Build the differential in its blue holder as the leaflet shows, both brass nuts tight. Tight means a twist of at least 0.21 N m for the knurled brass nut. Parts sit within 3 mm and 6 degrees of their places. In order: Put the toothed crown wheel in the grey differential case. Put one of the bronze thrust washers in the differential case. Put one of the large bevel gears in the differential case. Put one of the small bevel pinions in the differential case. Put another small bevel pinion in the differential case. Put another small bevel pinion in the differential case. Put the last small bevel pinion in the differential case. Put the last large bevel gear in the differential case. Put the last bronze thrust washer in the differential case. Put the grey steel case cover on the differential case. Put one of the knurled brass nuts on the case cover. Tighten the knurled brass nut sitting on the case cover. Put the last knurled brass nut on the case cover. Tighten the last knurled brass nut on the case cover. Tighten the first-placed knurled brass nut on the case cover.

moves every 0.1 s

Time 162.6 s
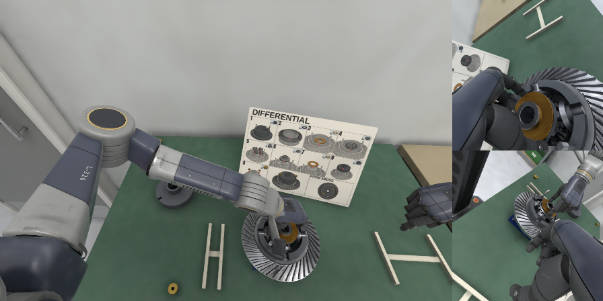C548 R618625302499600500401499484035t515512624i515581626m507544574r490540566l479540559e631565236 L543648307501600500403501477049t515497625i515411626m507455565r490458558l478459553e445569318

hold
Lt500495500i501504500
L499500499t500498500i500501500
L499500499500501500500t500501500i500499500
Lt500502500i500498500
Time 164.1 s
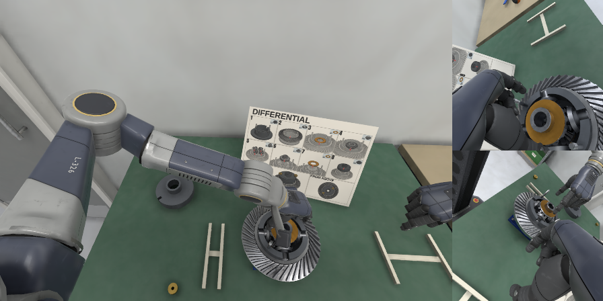C548 R618625302499600500401499484035t515512624i515581626m507544574r490540566l479540559e631565236 L543636307501600500403500477061t515505624i515402625m507457574r490459564l479461559e445562319

L499478500r500500502e499486499
L498489500
L499495500r500501501
Lr500501501
hold
hold
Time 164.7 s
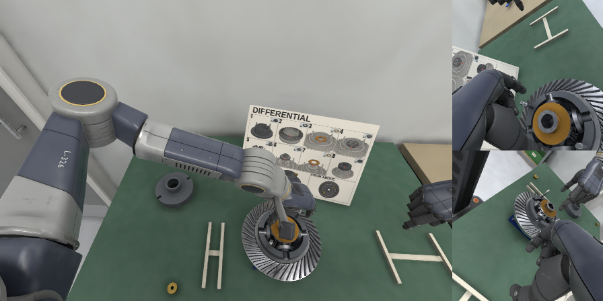C548 R618623302499600500401499484035t515512624i515581626m507544574r490540566l479540559e631563236 L543630308500600500403500477061t515505624i515402625m507457574r490460566l478461560e444556318

hold
B504503496
B513510486
B526520473
B535526464
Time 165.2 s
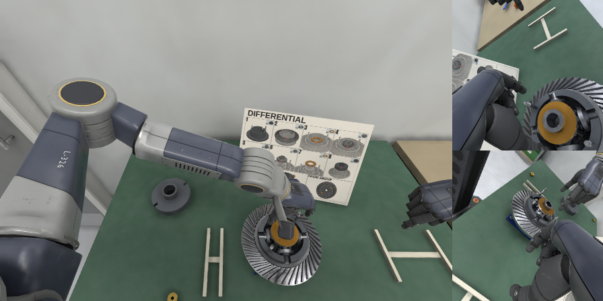C548 R617623303498600500401498484035t515512624i515581626m507544574r490540566l479540559e630564239 L542629309500600500403500477061t515505624i515402625m507457574r490460566l479461560e442556318

B537528462
B532524467
B520515479
hold
hold
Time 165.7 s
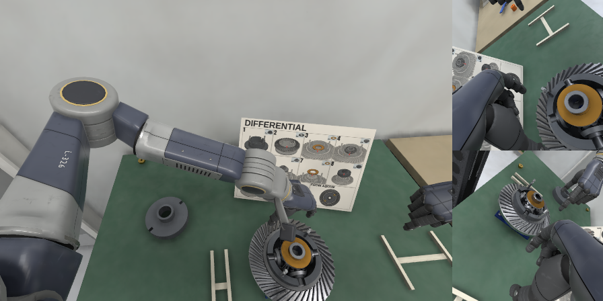C548 R619623300499600499401499484035t515512624i515581626m507544574r490540566l479540559e632563233 L544630306501600499403500477061t515505624i515402625m507457574r490460566l479461560e445556316

hold
hold
hold
hold
hold
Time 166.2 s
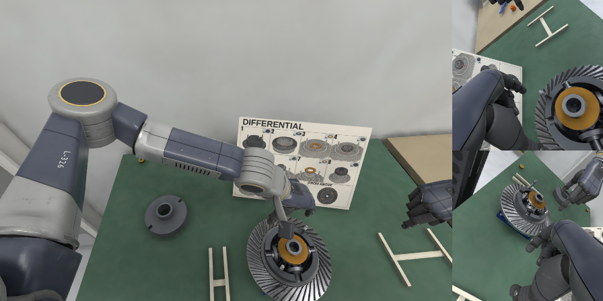C548 R618623302499600500401499484035t515512624i515581626m507544574r490540566l479540559e631563236 L543630308500600500403500477061t515505624i515402625m507457574r490460566l479461560e444556318

hold
hold
hold
Le499507500
Le494522501
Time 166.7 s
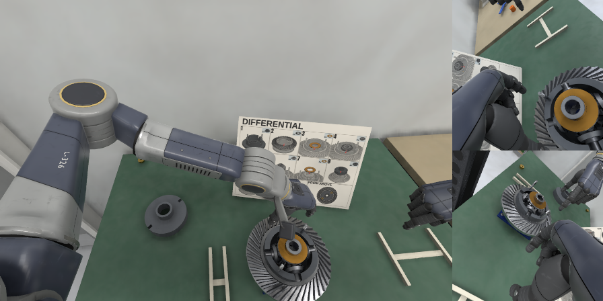C548 R618623302499600500401499484035t515512624i515581626m507544574r490540566l479540559e630563236 L543629308500600500403500477061t515505624i515402625m507457574r490460566l479461560e443556319

Le493537499
Le495541497
Le496541495
Le498540493
Le500539491
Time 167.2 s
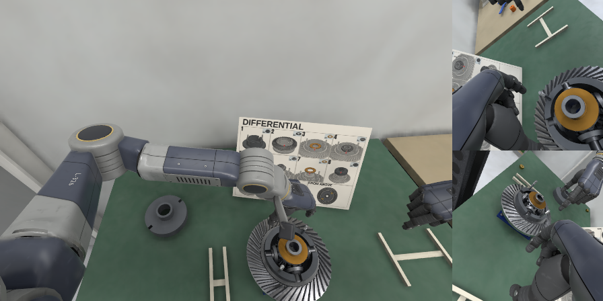C548 R618623302499600500401499484035t515512624i515581626m507544574r490540566l479540559e631564236 L543630308500600500403500477061t515505624i515402625m507457574r490460566l479461560e440578316

Le502539489
Le504538487
Le505531487
hold
hold
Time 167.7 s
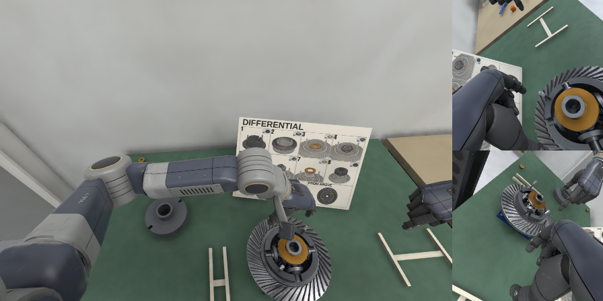C548 R618623302499600500401499484035t515512624i515581626m507544574r490540566l479540559e631564236 L543630308500600500403500477061t515505624i515402625m507457574r490460566l479461560e442595311

L499500499
hold
hold
R486499502500500501500t500507500i500493500 L494488500t500493500i500508500
R472499505500500502500t500512500i500488500 L487478501500500499500t500488500i500512500
R459498508500500502500i500488500e500505505 L471482504500501496500i500511500
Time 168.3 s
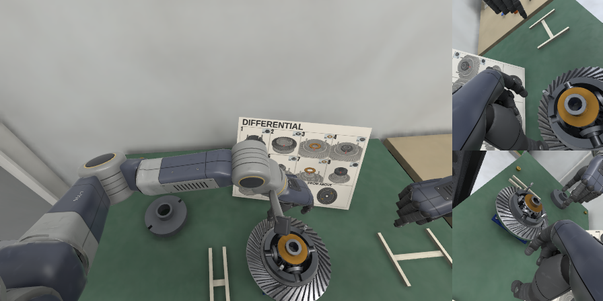C548 R610623303497600500401497485023t515520624i515573626m507544574r490540566l479540559e630565236 L539624308502600500403502477047t515496625i515411625m507457574r490460566l479461560e439593311

R450498510500501503500t500510500i500487500e500504508 L454491507501502495500t500490500i500511500
R444498509500501504500t500510500i500494500e500506512 L444499508501502494500t500489500i500512500
R443499508500500504500t500509500i500493500e500506513 L441503509501502494500t500490500i500512500
R443500508500500504500t500506498i501491497m500500499e500506516 L441507510501502494500t500490500i500512500
R443501509500501505500t500501500i500497500m499500500e499508520 L441510511501502494500t500491500i500512500
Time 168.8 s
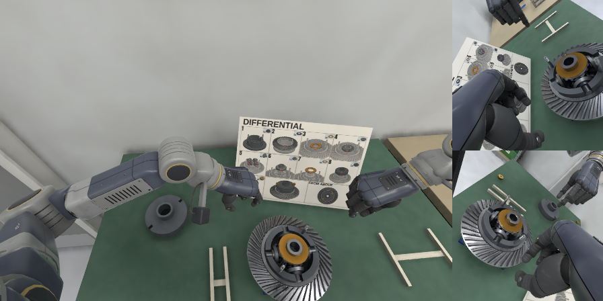C548 R581623308490600499402490485004t515532624i516559625m507544574r490540566l479540559e631566243 L510625313513599502403514481024t515482625i515428626m507457574r490460566l479461560e410600293

R443501510500501505500t499500500e497511526 L441514510500502495500t500491500i500512500
R443500510500500504500m500500501e496509529 L442517510500502495500t500490500i500506500
R444499510500500504500t500501500i500501500e494509532 L443519509501502494500t500498499
R445498510500501504500e493508532 L443519509501502494500t501490498i502512497m500500499r500500499l500500499
R444499510500501505500e490508535 L442519509501502495500t500497500i500502500m499500500r500500501l501500500
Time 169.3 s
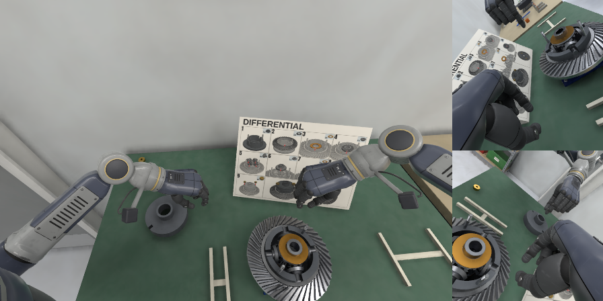C548 R549623314483598497402483486005t515532624i516561626m506544575r490540566l479540559e628571259 L479634319525597504405525484006t516470624i516442625m507457574r490460566l478461559e395608261

R443500510500501505500e487509537 L442520509501502495500r500500501
R444500510500501504500e484507539 L442520509501503495500t499501500i499498500r500500501
R445501509501500504500e481507539 L443521510500503495500t501487496i502513495m500500498r500500498l500500498
R445506510501500505500e478509538 L446520511500502495500t500498500i500498500m501500500r500500499l499500500
R446511511500501505500 L450518511501502495500m500500501
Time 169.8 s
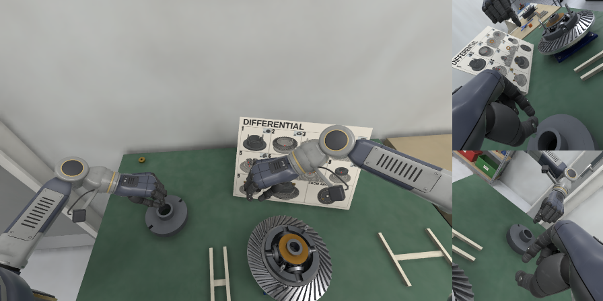C548 R518625319475597497404475487005t515532624i516561626m506544575r490540566l479540559e619575279 L449646324536593504407536488000t516464623i516445624m506457573r490460565l478461559e394610248

R447516510500501504500 L459514508501501497500r500500501l500500501
R448519509501501504500e468517532 L470510506501501498500i499497501
R449522508501501504500e466517529 L485505502
R451524508501501504500e464520525 L496502500
R452525508500501504500e461522522
